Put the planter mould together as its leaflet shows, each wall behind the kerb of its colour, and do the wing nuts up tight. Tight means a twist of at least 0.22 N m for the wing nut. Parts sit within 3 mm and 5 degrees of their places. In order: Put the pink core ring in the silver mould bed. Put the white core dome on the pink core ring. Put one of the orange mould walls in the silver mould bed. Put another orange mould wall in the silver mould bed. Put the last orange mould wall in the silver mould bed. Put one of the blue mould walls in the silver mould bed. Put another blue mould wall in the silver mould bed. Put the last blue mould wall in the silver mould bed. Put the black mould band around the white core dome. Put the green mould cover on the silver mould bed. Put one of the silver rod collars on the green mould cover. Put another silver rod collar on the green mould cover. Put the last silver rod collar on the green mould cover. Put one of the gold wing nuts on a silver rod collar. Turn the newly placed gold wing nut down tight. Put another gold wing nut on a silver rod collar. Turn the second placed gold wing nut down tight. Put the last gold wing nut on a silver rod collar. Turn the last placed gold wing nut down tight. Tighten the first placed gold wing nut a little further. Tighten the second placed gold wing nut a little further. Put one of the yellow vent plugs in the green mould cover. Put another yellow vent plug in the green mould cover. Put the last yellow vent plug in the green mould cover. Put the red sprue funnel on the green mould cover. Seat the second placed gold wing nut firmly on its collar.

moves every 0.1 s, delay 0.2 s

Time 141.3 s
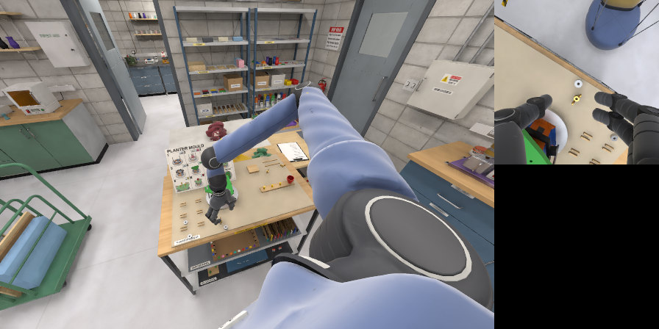C541 R468690368500600501433501425064t500448677i515535663m485534663e554558409

R501527498t500512485i500496500m500497500
R500518498t500510491i500498500m500498500
R501512498t500508496
R500505499t500501502
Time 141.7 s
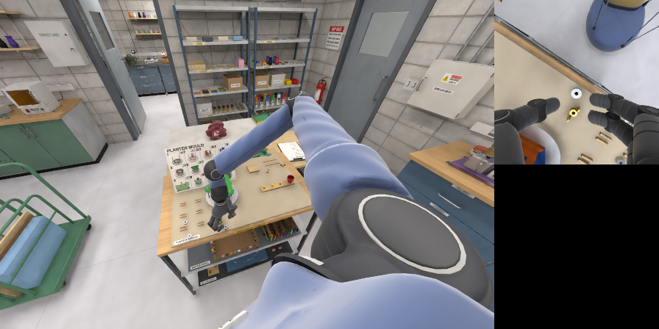C541 R468705368500600500433500426041t500465661i515528660m485529660e551565408

Ri500496498m500495498
Rt500500499i500499500m500499500
Rt500504498i500501500m500501500
Ri500502501
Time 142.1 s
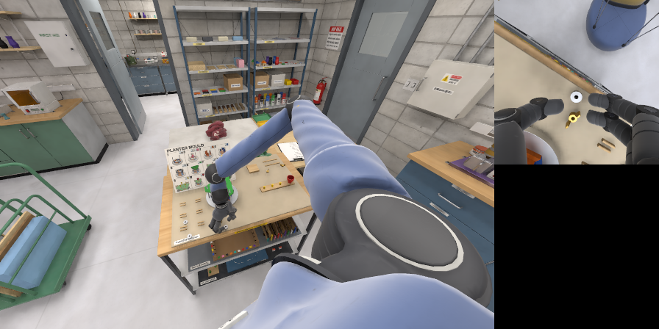C541 R468707368500600500433500426035t500468661i515526659m485525659e551566408

hold
hold
R501505499
R502512499
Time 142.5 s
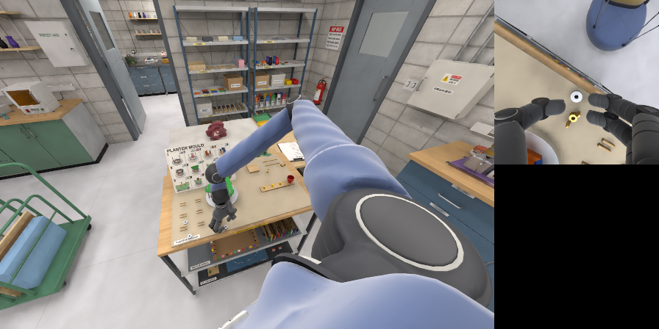C541 R468707368500600501433500426033t500471659i515527660m485527660e551566408

R502514499
R500512499
R500510498e499505500
R500507498
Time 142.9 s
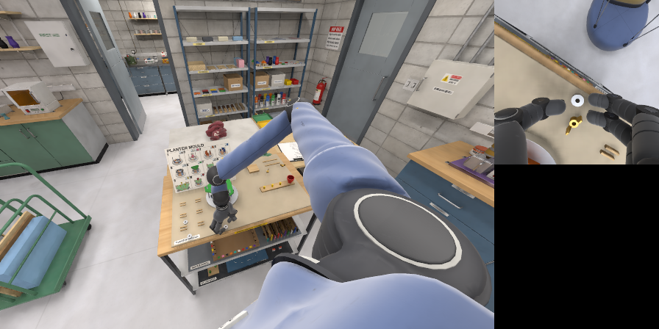C541 R469712368500600500433500426033t500472659i515527660m485527660e551569408

R500503499
hold
hold
hold
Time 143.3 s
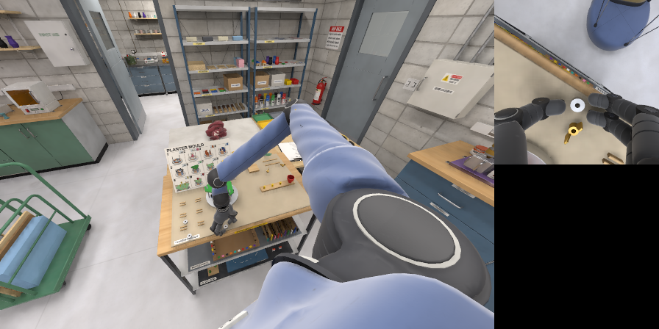C541 R469715368500600501433500426033t500472659i515527660m485527660e550570408

Rt500505500i500495500m500495500
hold
Ri500495500m500495500
Rt500503500i500495500m500495500
Ri500495500m500495500
